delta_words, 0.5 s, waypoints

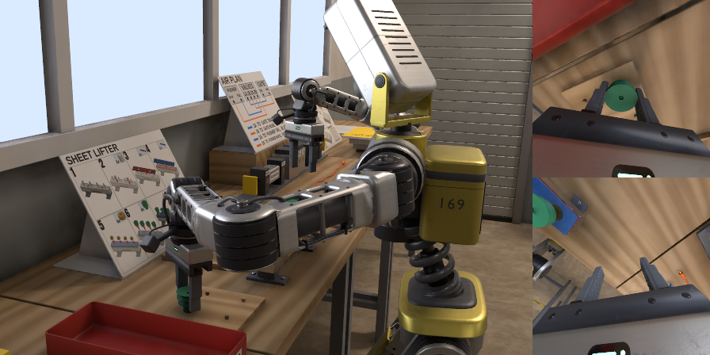R 108 345 1571, 0 100 -1, -63 0 78, 64. L -140 491 1024, 0 100 0, -53 0 85, 45. Base. Camera 526, 0 24 97, 100 -2 0

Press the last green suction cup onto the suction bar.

R right 0 tipaway 0 L right 48 up 70 away 58 ccw 3 close 8 B500500500
